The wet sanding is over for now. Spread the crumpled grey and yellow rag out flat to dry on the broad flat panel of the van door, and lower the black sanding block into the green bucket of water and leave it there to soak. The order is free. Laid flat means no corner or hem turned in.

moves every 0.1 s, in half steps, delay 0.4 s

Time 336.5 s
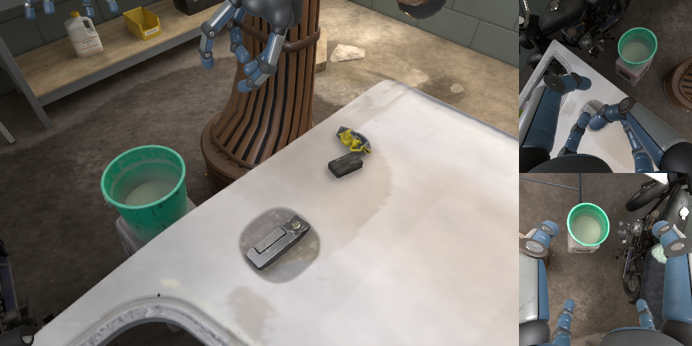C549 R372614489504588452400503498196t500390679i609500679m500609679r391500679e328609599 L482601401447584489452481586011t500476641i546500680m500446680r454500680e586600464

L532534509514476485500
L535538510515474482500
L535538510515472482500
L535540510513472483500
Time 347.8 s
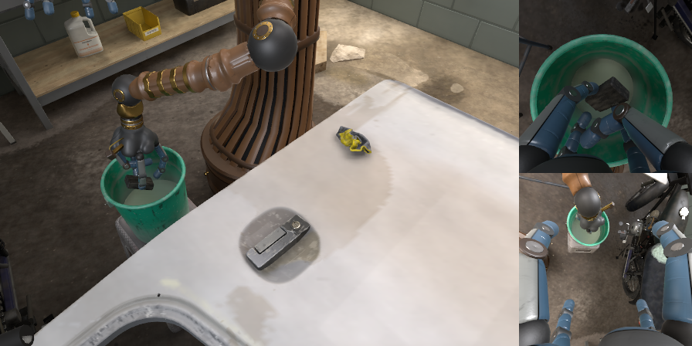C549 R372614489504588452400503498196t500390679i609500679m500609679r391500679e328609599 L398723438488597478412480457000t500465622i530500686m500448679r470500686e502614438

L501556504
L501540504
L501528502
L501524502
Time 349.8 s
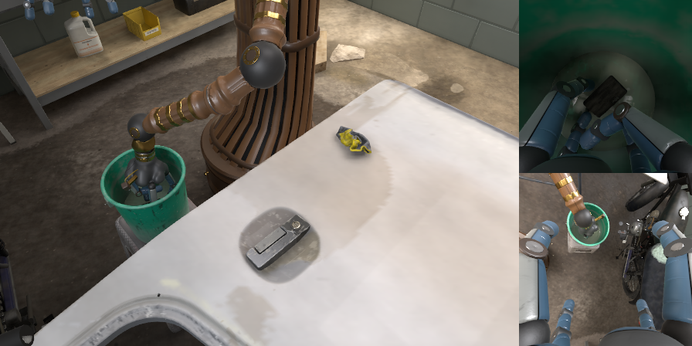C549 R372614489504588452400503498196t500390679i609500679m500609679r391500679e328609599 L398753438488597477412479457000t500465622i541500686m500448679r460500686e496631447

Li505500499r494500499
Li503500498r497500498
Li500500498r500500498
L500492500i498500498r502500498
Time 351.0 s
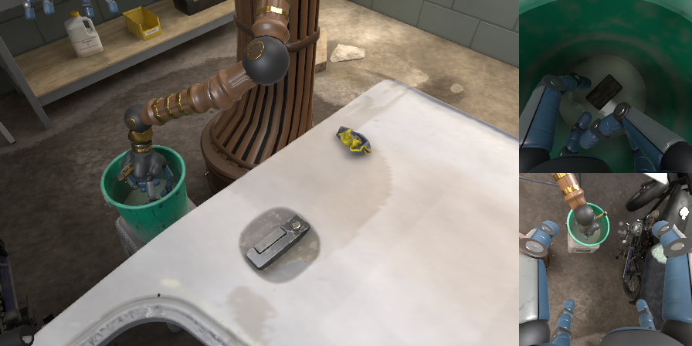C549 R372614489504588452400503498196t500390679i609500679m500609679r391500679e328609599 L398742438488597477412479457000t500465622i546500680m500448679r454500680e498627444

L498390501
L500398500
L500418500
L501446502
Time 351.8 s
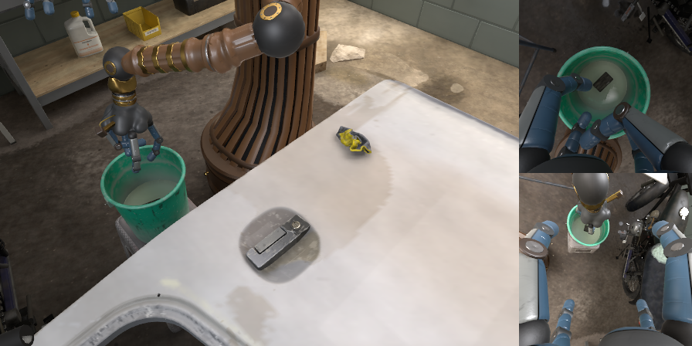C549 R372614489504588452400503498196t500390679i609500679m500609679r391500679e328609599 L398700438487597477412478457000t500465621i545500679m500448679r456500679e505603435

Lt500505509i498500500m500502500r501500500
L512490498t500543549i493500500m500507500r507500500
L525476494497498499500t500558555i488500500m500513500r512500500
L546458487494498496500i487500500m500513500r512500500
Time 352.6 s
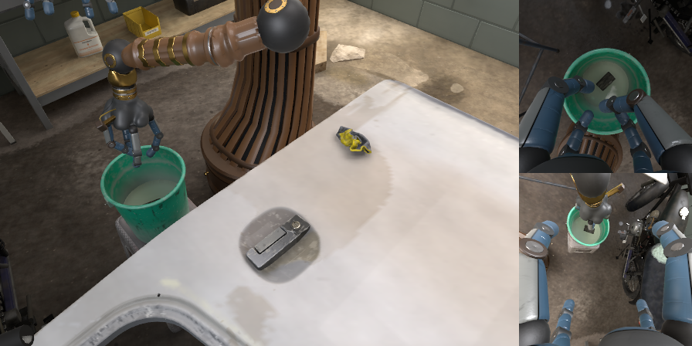C549 R372614489504588452400503498196t500390679i609500679m500609679r391500679e328609599 L402695437489596476412479457034t500509672i537500679m500456679r463500679e508600434

L579436479493496492500t500500499m500507500r502500500
L584440479495494491500t500501500
L589446482497494490500t500501501
L595452488499496490500
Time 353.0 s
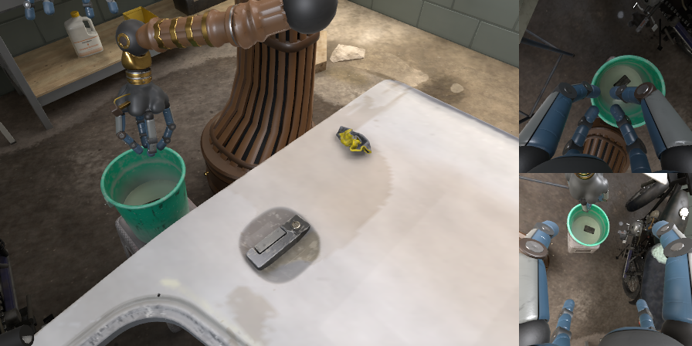C549 R372614489504588452400503498196t500390679i609500679m500609679r391500679e328609599 L418681431494595470413480456034t500524679i525500679m500471679r474500679e520589432

L596460492501496489500m500501499
L599468495503494489500
L602474498505494490500
L604482504507494489500
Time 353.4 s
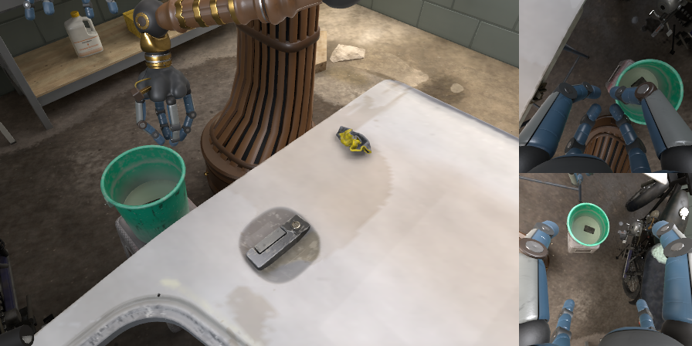C549 R372614489504588452400503498196t500390679i609500679m500609679r391500679e328609599 L437669427500594467413483453029t500524679i524500679m500475679r476500679e535577434

L606488508507494489500
L604494509509494489500
L604496510509494489500e565486538
L604498510509494489500
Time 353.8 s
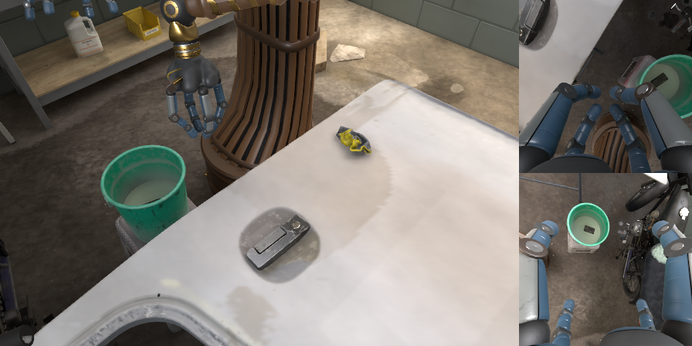C549 R372614489504588452400503498196t500390679i609500679m500609679r391500679e328610599 L459662426507595469414490450028t500524679i524500679m500476679r476500679e552568440

L604498510509494489500
L604496510511494488500
L604496510511494488500
L605496512509494489500
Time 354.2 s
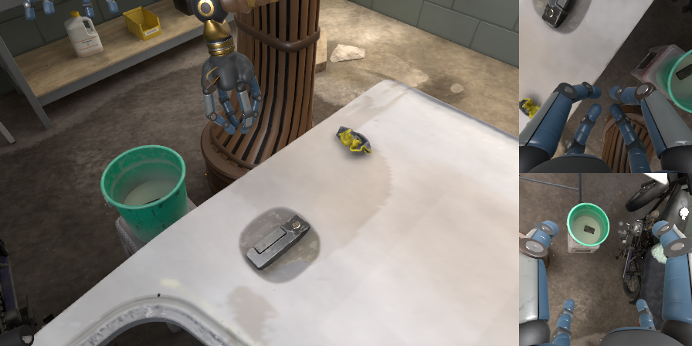C549 R372614489504588452400503498196t500390679i609500679m500609679r391500679e328609599 L482661428516596475416500446028t500524679i524500679m500476679r476500679e569563449

L605496512509494489500
L602496511510494491500
L604496510509494489500e542482552
L600498510509494489500e536486547
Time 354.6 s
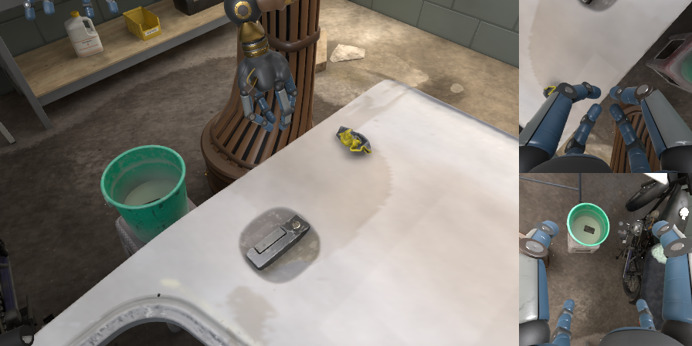C549 R372614489504588452400503498196t500390679i609500679m500609679r391500679e328609599 L506661430524596483418511443028t500524679i524500679m500476679r476500679e583558460

L594498510510494491500e521464539
L583496509508494491500e497430524
L568496509506496492500e481422512
L546496506504498494500e480442504
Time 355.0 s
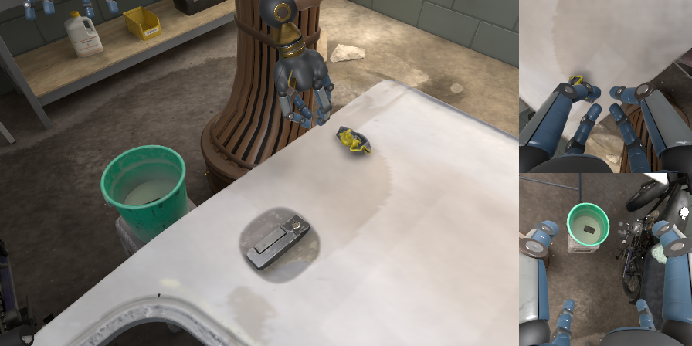C549 R372614489504588452400503498196t500390679i609500679m500609679r391500679e328610599 L529661433532594491422521441028t500524679i524500679m500476679r476500679e595553473

L520496504
L505496503
hold
hold
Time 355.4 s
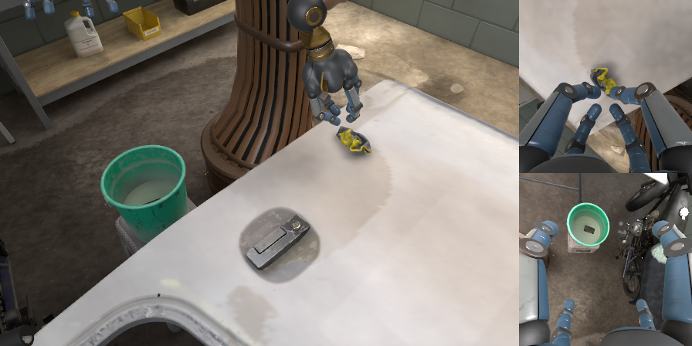C549 R372614489504588452400503498196t500390679i609500679m500609679r391500679e328610599 L546661434537593498425528440028t500524679i524500679m500476679r476500679e596541481

L504516499
L507536496
L513554494
L516562491
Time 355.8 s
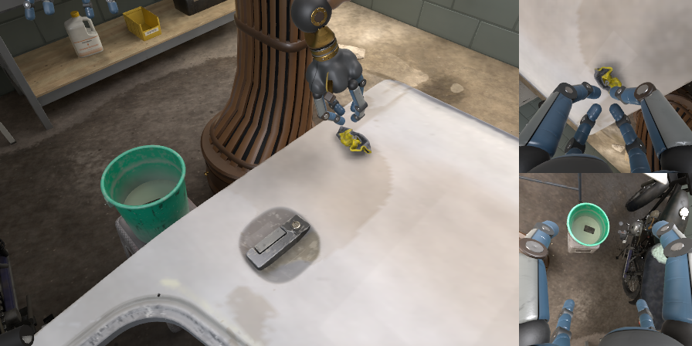C549 R372614489504588452400503498196t500390679i609500679m500609679r391500679e328610599 L547660434537593498426529440028t500524679i524500679m500476679r476500679e595537481

L517556494
L516544499497500499500
L513532502
L509524503498500501500
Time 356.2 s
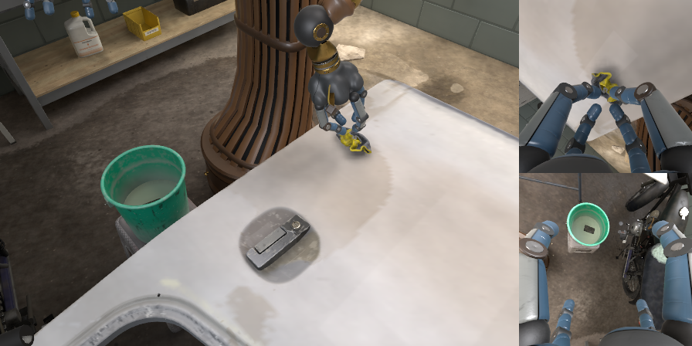C549 R372614489504588452400503498196t500390679i609500679m500609679r391500679e328610599 L549670433537593499426529440028t500524679i524500679m500476679r476500679e596543479

L505512503
hold
L501498502
hold
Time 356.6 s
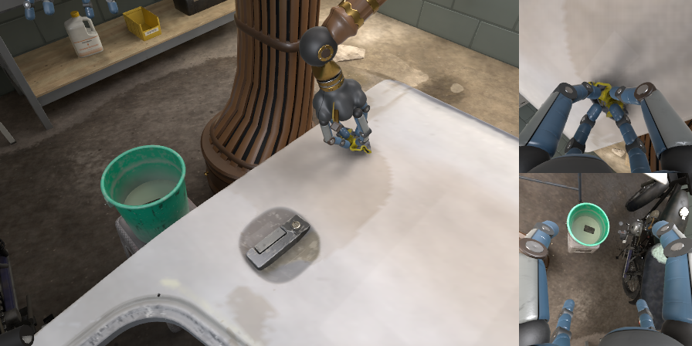C549 R372614489504588452400503498196t500390679i609500679m500609679r391500679e328610599 L552679432538593498426529440028t500524679i524500679m500476679r476500679e597550477

hold
Lt500495499i496500500m500504500r505500499
Lr506500499
Lt500495500i496500500m500504500r506500500
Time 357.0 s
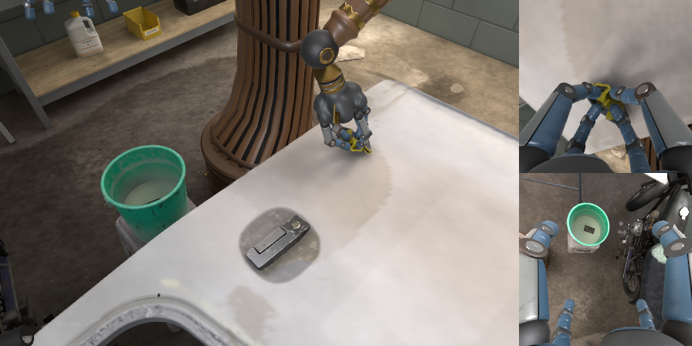C549 R372614489504588452400503498196t500390679i609500679m500609679r391500679e328610599 L553680432538593498426529440028t500524679i524500679m500476679r476500679e597552477

Lt500496500i495500500m500505500r505500500
Lt500496500i495500500m500505500r505500500
Lt500495500i495500500m500505500r505500500
Lt500496500i495500500m500505500r505500500
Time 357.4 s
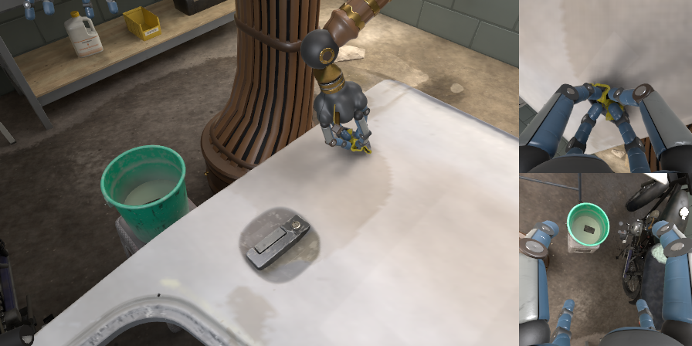C549 R372614489504588452400503498196t500390679i609500679m500609679r391500679e328610599 L553680432538593498426529440021t500520678i521500679m500479679r480500679e597552477

Lt500496500i495500500m500505500r505500500
Lt500495500i494500500m500506500r506500500
Lt500494499i493500499m500506499r506500499
Lt500493499i492501499m500507499r508500500
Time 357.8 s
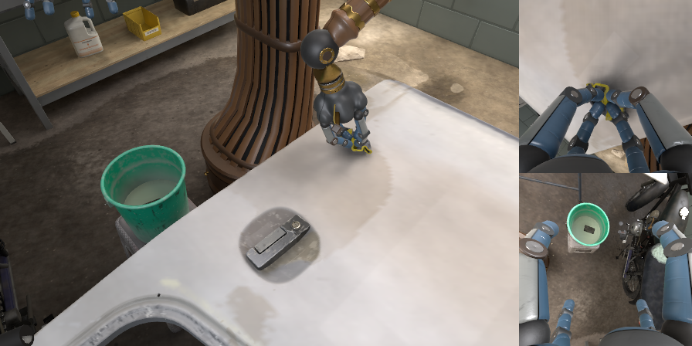C549 R372614489504588452400503498196t500390679i609500679m500609679r391500679e328610599 L553680432538593498426529440012t500515679i517500679m500484679r485500679e597552477

Lt500492498i497501498m500509500r509500500
Lt500496498m500510500r510500499
Lt500495497i494501497m500511498
L500488500t500486492i478502489m500520486r520500488
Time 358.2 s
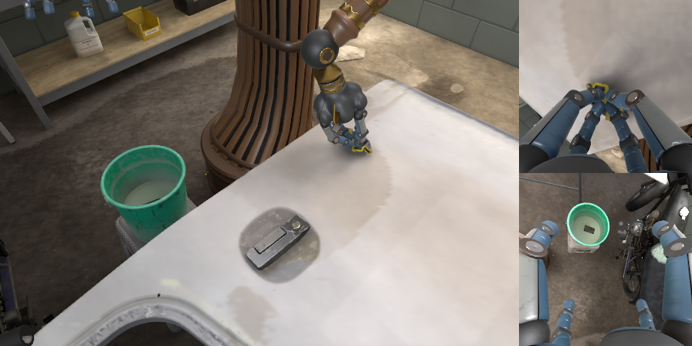C549 R372614489504588452400503498196t500390679i609500679m500609679r391500679e328610599 L553680432538593498426529440007t500513681i515499681m500487681r489500680e597552477

L499470496t500476485i465502478m499534473r535500476
L497448490t500469479i457501468m498541463r544500465
L495428485m498541466
L496416482
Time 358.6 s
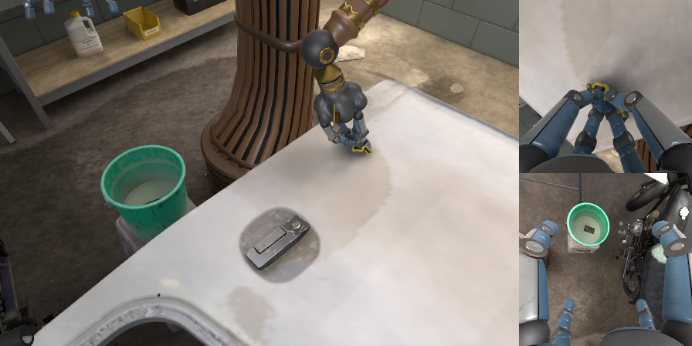C549 R372614489504588452400503498196t500390679i609500679m500609679r391500679e328610599 L553680432538593498426529440003t500512681i515498681m501489684r491500683e597552477

L496414480
L494418475500502500500
L490424463500504500500
L487434452498504501500
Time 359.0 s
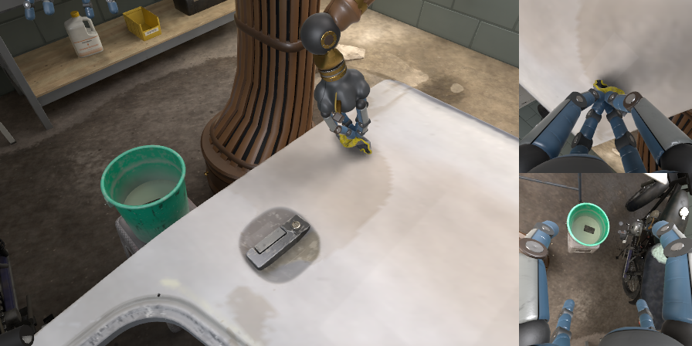C549 R372614489504588452400503498196t500390679i609500679m500609679r391500679e328610599 L552668428538593498426529439000t500510680i512498680m502490681r492499682e596544479

L483446442498506501500
L484460436497508499500
L484472432496510499500
L481482428496512499500
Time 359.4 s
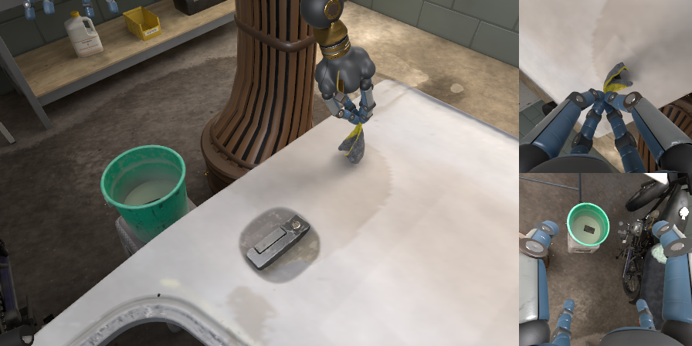C549 R372614489504588452400503498196t500390679i609500679m500609679r391500679e328610599 L550651421537593496424528441000t500510680i512498680m502490681r492499682e593532482

L481488428496512499500
L481494428494512500500
L481496428494512500500
L481496428494510500500
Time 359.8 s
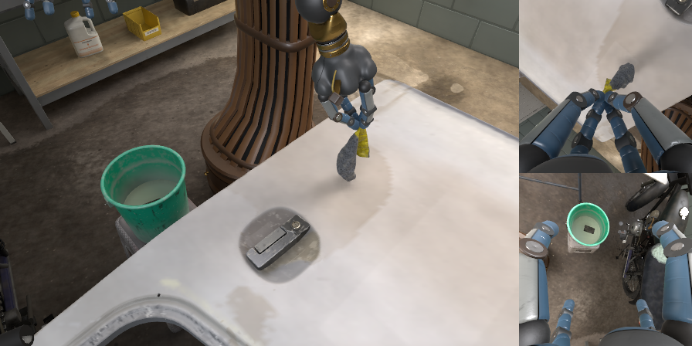C549 R372614489504588452400503498196t500390679i609500679m500609679r391500679e328610599 L547643406537593493421527445000t500510680i512498680m502490681r492499682e589530477

L481496428494510500500
L479498429494512500500
L481498428494512500500
L483496434494510500500
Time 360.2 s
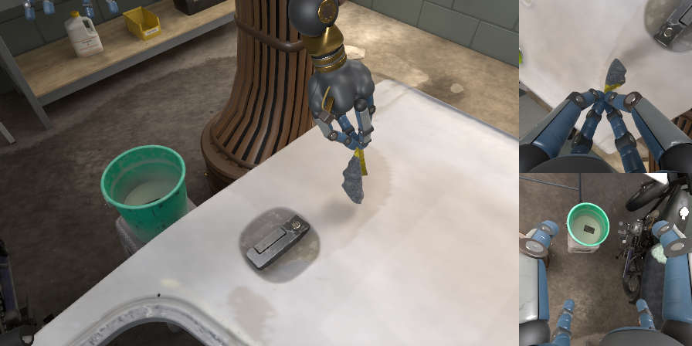C549 R372614489504588452400503498196t500390679i609500679m500609679r391500679e328610599 L543642389536592487417526451000t500510680i512498680m501490681r492499682e583534470

L487496447494510500500
L491496467
L496496489
hold
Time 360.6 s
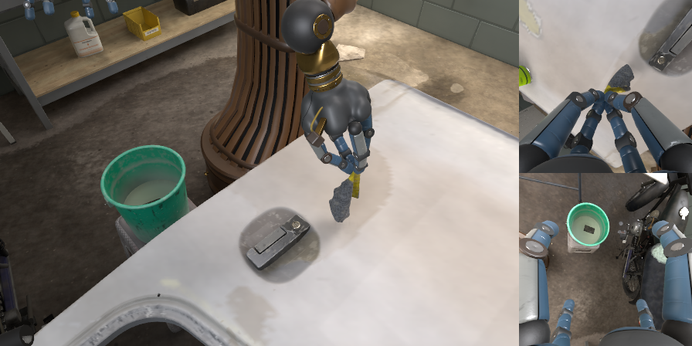C549 R372614489504588452400503498196t500390679i609500679m500609679r391500679e328610599 L538642373535592481413524457000t500510680i512498680m501490681r492500682e577538462

hold
hold
L501498502
hold
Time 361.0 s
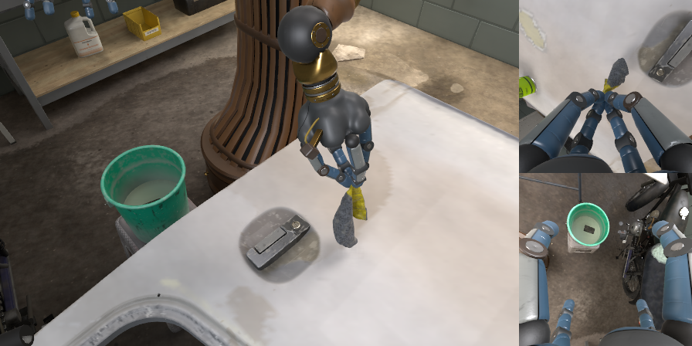C549 R372614489504588452400503498196t500390679i609500679m500609679r391500679e328610599 L537642366534592479411524460000t500510680i512498680m501490681r492500682e574541458

hold
hold
hold
hold
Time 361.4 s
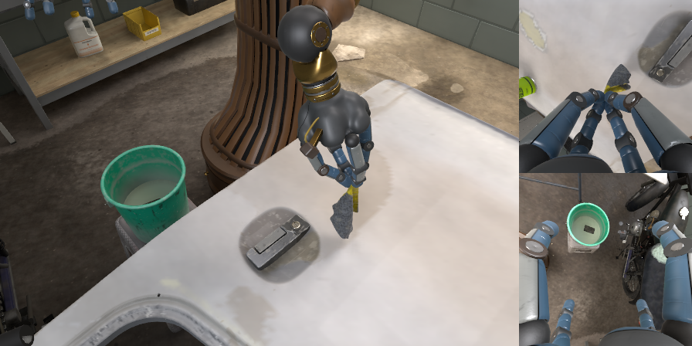C549 R372614489504588452400503498196t500390679i609500679m500609679r391500679e328610599 L537642366534591478411523460000t500510680i512498680m501490681r492500682e574540458

hold
hold
hold
hold
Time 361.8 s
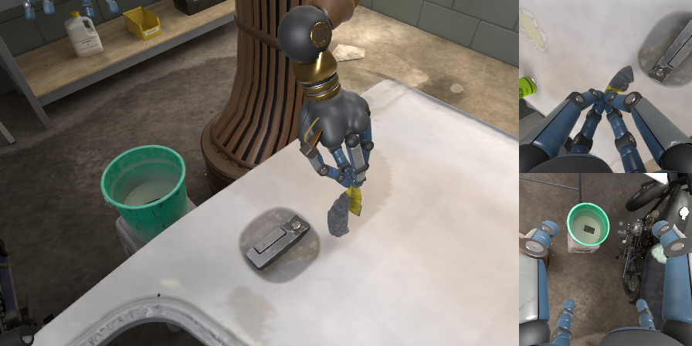C549 R372614489504588452400503498196t500390679i609500679m500609679r391500679e328610599 L537642366534591478411523460000t500510680i512498680m501490681r492500682e574541458

hold
hold
hold
hold
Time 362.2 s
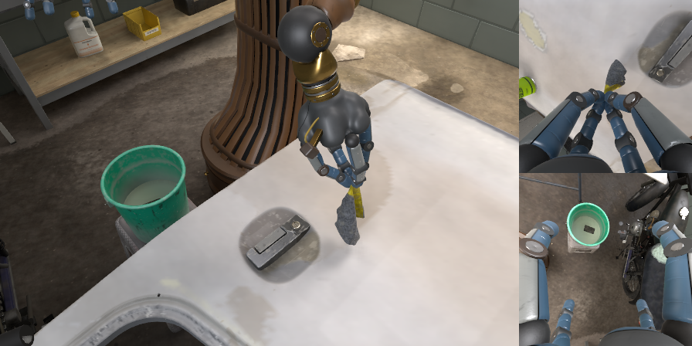C549 R372614489504588452400503498196t500390679i609500679m500609679r391500679e328610599 L537642366534591478411523460000t500510680i512498680m501490681r492500682e574541458

hold
hold
hold
hold
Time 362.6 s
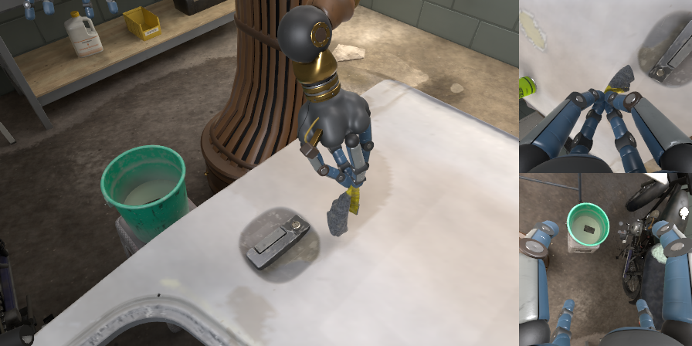C549 R372614489504588452400503498196t500390679i609500679m500609679r391500679e328610599 L537642366534591478411523460000t500510680i512498680m501490681r492500682e574541458

hold
hold
hold
hold
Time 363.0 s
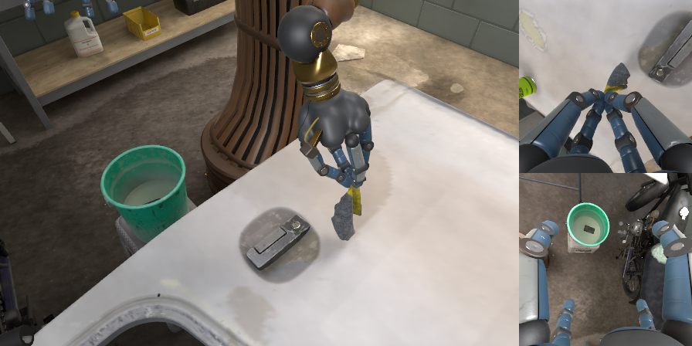C549 R372614489504588452400503498196t500390679i609500679m500609679r391500679e328610599 L537642366534591478411523460000t500510680i512498680m501490681r492500682e574541458

hold
hold
hold
hold
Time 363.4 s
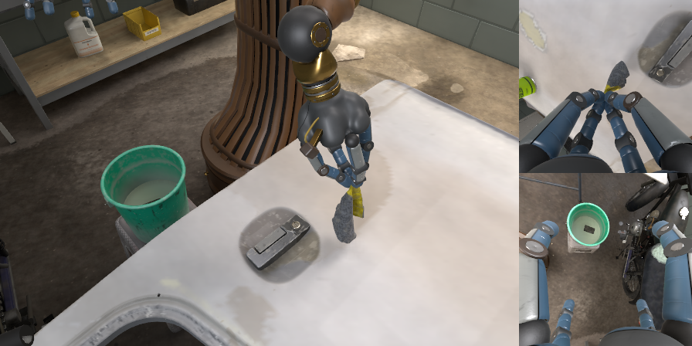C549 R372614489504588452400503498196t500390679i609500679m500609679r391500679e328610599 L537642366534591478411523460000t500510680i512498680m501490681r492500682e574541458

hold
hold
hold
hold
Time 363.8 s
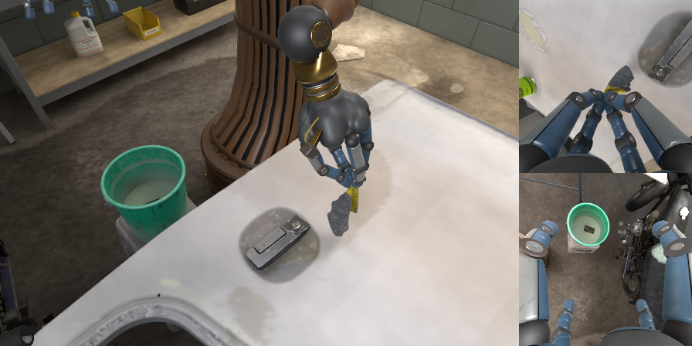C549 R372614489504588452400503498196t500390679i609500679m500609679r391500679e328610599 L537642366534591478411523460000t500510680i512498680m501490681r492500682e574541458

hold
hold
hold
hold
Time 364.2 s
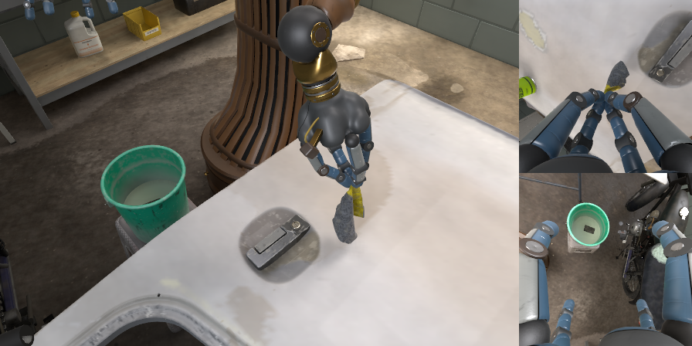C549 R372614489504588452400503498196t500390679i609500679m500609679r391500679e328610599 L537642366534591478411523460000t500510680i512498680m501490681r492500682e574541458

hold
hold
hold
hold
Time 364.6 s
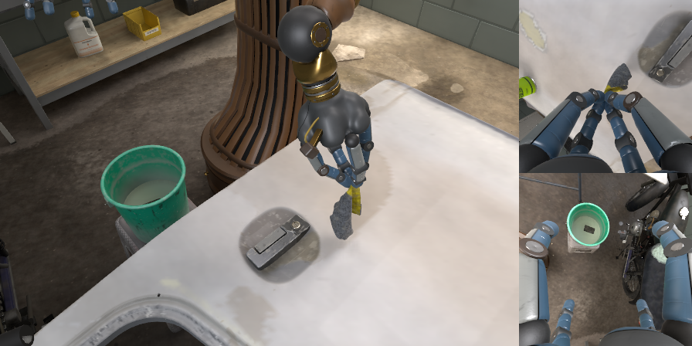C549 R372614489504588452400503498196t500390679i609500679m500609679r391500679e328610599 L537642366534591478411523460000t500510680i512498680m501490681r492500682e574541458

hold
hold
hold
hold
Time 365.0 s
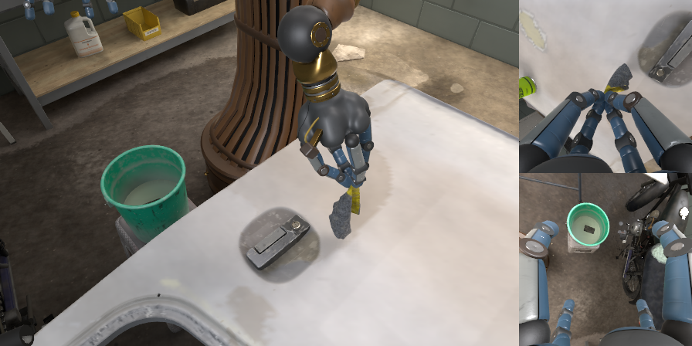C549 R372614489504588452400503498196t500390679i609500679m500609679r391500679e328610599 L537642366534591478411523460000t500510680i512498680m501490681r492500682e574541458

hold
hold
hold
hold
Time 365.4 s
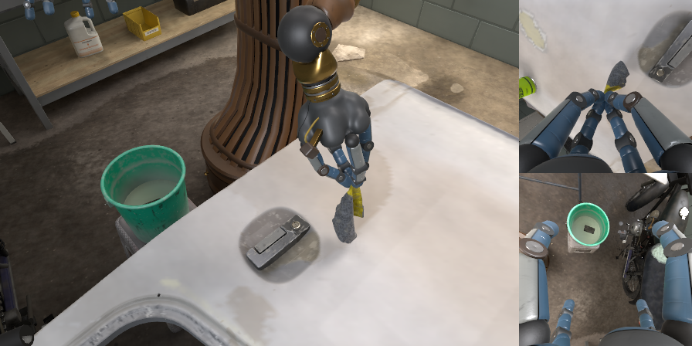C549 R372614489504588452400503498196t500390679i609500679m500609679r391500679e328610599 L537642366534591478411523460000t500510680i512498680m501490681r492500682e574541458

hold
hold
hold
hold
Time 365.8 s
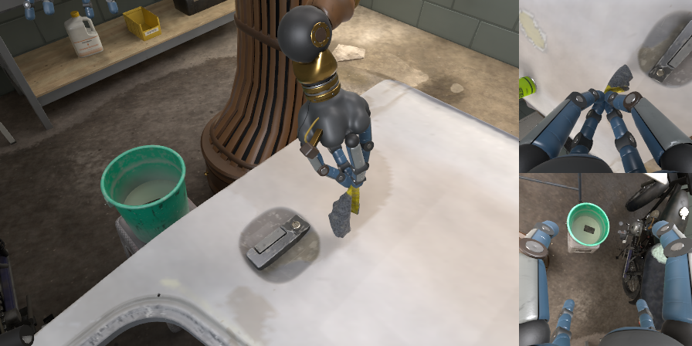C549 R372614489504588452400503498196t500390679i609500679m500609679r391500679e328610599 L537642366534591478411523460000t500510680i512498680m501490681r492500682e574541458

hold
hold
hold
hold
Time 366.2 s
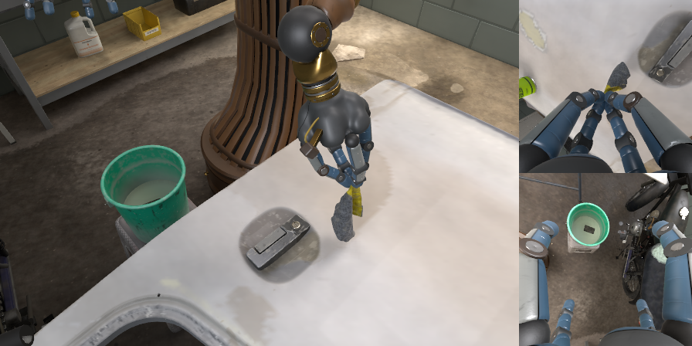C549 R372614489504588452400503498196t500390679i609500679m500609679r391500679e328610599 L537642366534591478411523460000t500510680i512498680m501490681r492500682e574541458

hold
hold
hold
hold
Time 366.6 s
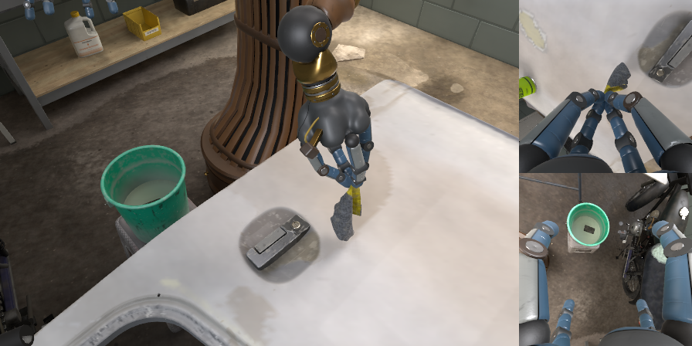C549 R372614489504588452400503498196t500390679i609500679m500609679r391500679e328610599 L537642366534591478411523460000t500510680i512498680m501490681r492500682e574541458

hold
hold
hold
hold
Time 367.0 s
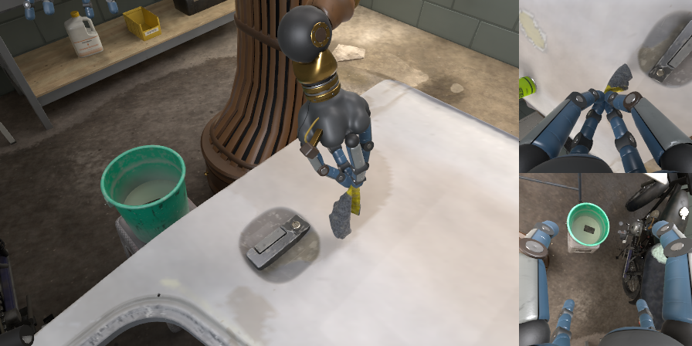C549 R372614489504588452400503498196t500390679i609500679m500609679r391500679e328610599 L537642366534591478411523460000t500510680i512498680m501490681r492500682e574541458

hold
hold
hold
hold
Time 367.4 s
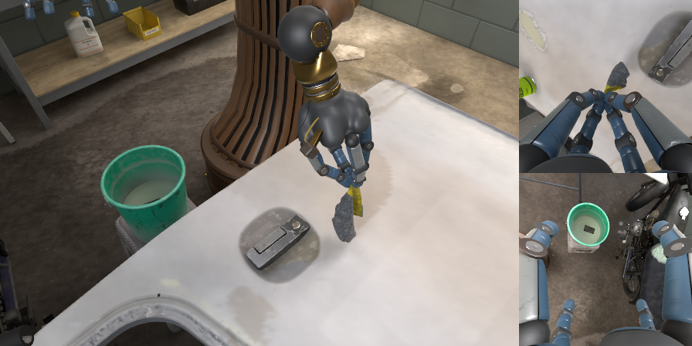C549 R372614489504588452400503498196t500390679i609500679m500609679r391500679e328610599 L537642366534591478411523460000t500510680i512498680m501490681r492500682e574541458

hold
hold
hold
hold
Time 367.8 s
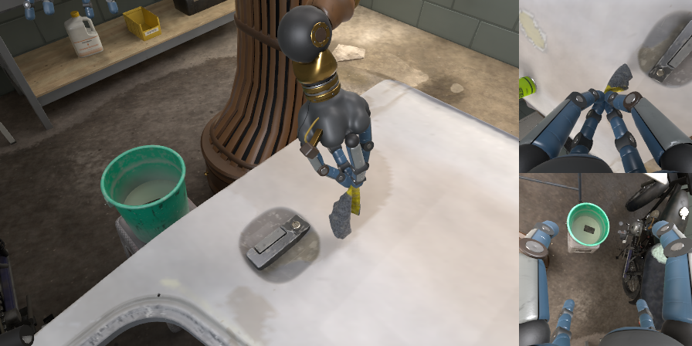C549 R372614489504588452400503498196t500390679i609500679m500609679r391500679e328610599 L537642366534591478411523460000t500510680i512498680m501490681r492500682e574541458

hold
hold
hold
hold
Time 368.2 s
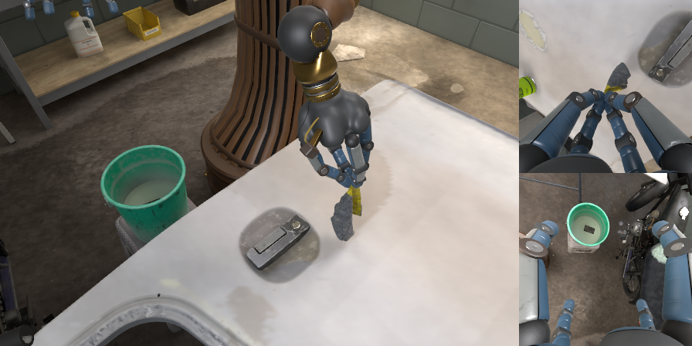C549 R372614489504588452400503498196t500390679i609500679m500609679r391500679e328610599 L537642366534591478411523460000t500510680i512498680m501490681r492500682e574541458

hold
hold
hold
hold
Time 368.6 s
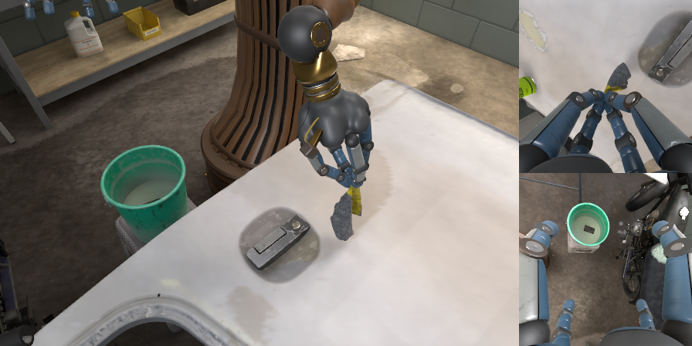C549 R372614489504588452400503498196t500390679i609500679m500609679r391500679e328610599 L537642366534591478411523460000t500510680i512498680m501490681r492500682e574541458

hold
L499496504496494501500
L500498506494486502500
L500498506491476505500
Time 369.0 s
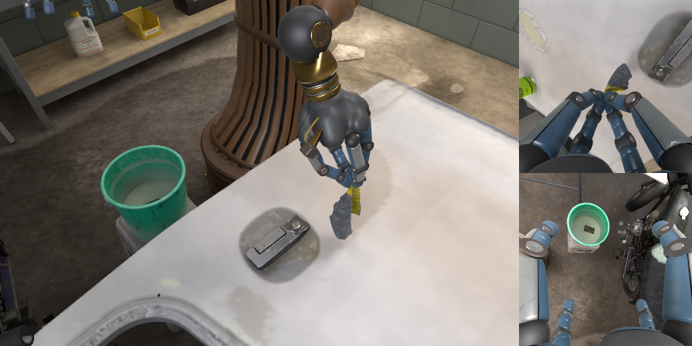C549 R372614489504588452400503498196t500390679i609500679m500609679r391500679e328610599 L537642366534591478411523460000t500510680i512498680m501490681r492500682e574541458

L501498508490470507500
L501498508489468506500
L499500509489468506500
L499500509489468506500
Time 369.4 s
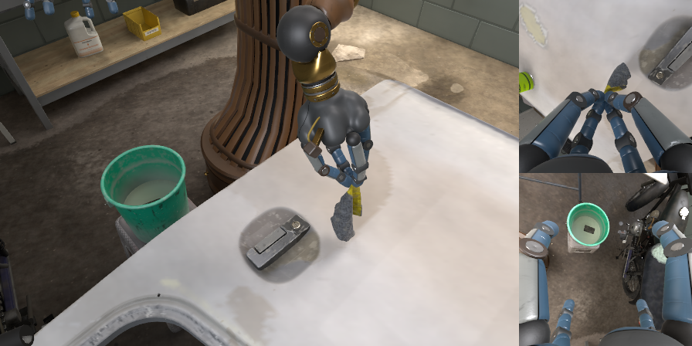C549 R372614489504588452400503498196t500390679i609500679m500609679r391500679e328610599 L537642366535591478414521453000t500510680i512498680m501490681r492499682e574540458

L501500510489466506500
L499502511488466508500
L500504513490468507500
L500508519491468505500
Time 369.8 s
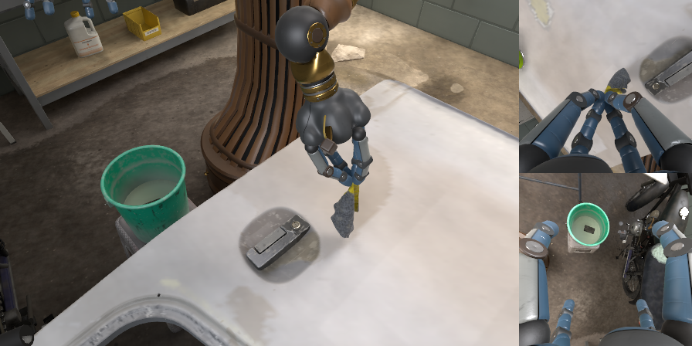C549 R372614489504588452400503498196t500390679i609500679m500609679r391500679e328610599 L536643367535591479428512432000t500510680i512498681m502490681r492499682e574541458

L498514526490466503500
L498524539490468503500
L497530549493472504500
L496528560495478504500e514516506
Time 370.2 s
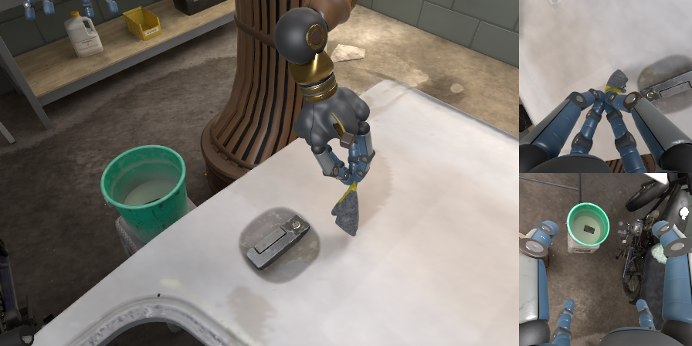C549 R372614489504588452400503498196t500390679i609500679m500609679r391500679e328610599 L537644369536591481447503415000t500510680i512498681m502490681r492499682e574541458

L497524562494482502500
L498524564494484502500
L499526561495486504500
L508532556493484504500
